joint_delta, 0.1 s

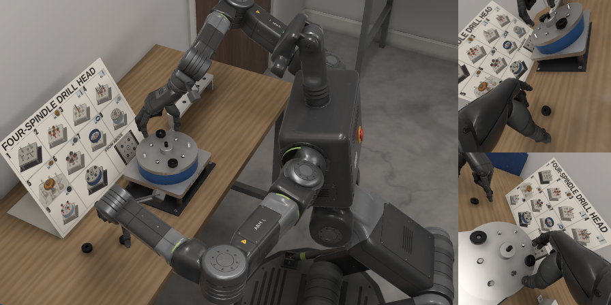R joints 119 26 -91 113 -105 74 -113, 471 13 139, 0 0 -100, 91 42 0, 71, tips 15 5 125, 24 90 125, 6 92 125, -10 40 66, -21 39 60. L joints 115 74 -102 103 115 -60 -35, 484 313 67, 0 0 -100, -53 85 0, 72, tips 15 12 123, 15 -106 124, 6 -44 74, -10 -40 66, -21 -39 60. Torso joints 179. Camera -45 1357 1391, 17 -71 -68, -97 -23 0

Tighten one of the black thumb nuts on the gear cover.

R495500497502493497504480t500512500i500488500m500488500r500500500l500500500 L500500500500500500500499t500500500i500500500m500500500r500500500l500500500
